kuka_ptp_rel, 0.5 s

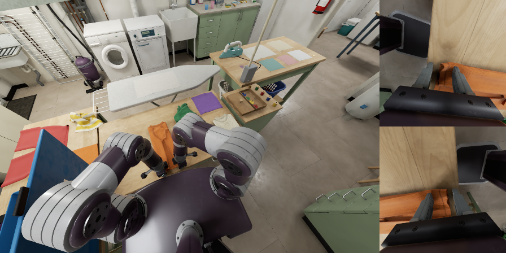R joints -35 11 87 76 48 1 -110, 275 -35 815, 6 6 -100, -99 -12 -7, 48. L joints -29 3 94 78 62 0 -116, 261 80 815, 6 -3 -100, 99 13 5, 48. Torso joints 780. Base. Camera 8 -21 1644, 53 -16 -83, -29 -96 0

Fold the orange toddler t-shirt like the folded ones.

R: PTP_REL {A1 -0.02, A2 0.32, A3 -0.53, A4 0.32, A5 -0.13, A6 -0.19, A7 0.08}
R: GRIP(41.4)
L: PTP_REL {A1 -0.13, A2 1.10, A3 -1.44, A4 0.69, A5 -0.05, A6 -0.09, A7 0.04}
L: GRIP(40.8)
